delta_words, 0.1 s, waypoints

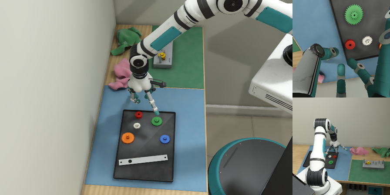R -55 1199 974, 0 100 1, -96 0 -28, 26, tips 0 -21 147, 112 -36 130, 12 17 146, -13 17 146, -111 -36 131. Camera 1307, -2 78 63, 100 3 0

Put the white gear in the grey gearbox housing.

R left 7 down 1 near 21 cw 2t500500500i501500499m500500500r500500500l497499497
